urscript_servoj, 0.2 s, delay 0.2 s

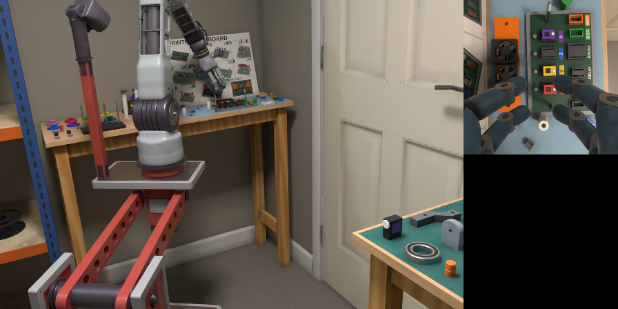R joints 5 10 115 -24 44 157, 814 -112 939, 21 -30 -93, -83 -56 0, 27, tips 18 -22 146, 18 22 147, -18 21 146, -18 -21 147. Torso joints 262. Base. Camera -1076 -506 1272, 93 17 -32, 16 -98 -6
servoj([0.0828, 0.1753, 1.9991, -0.4167, 0.7689, 2.7335])
rq_move(200)
set_thumb([0.018, -0.022, 0.146])
set_index([0.018, 0.022, 0.147])
set_middle([-0.018, 0.021, 0.146])
set_ring([-0.018, -0.021, 0.147])
set_torso([0.262])
set_base([0.000, 0.000, 0.0000])

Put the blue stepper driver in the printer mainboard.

servoj([0.0141, 0.0344, 2.1273, -0.2485, 0.8611, 2.7097])
set_index([0.018, 0.021, 0.146])
set_middle([-0.018, 0.021, 0.147])
set_base([0.000, 0.000, -0.0003])
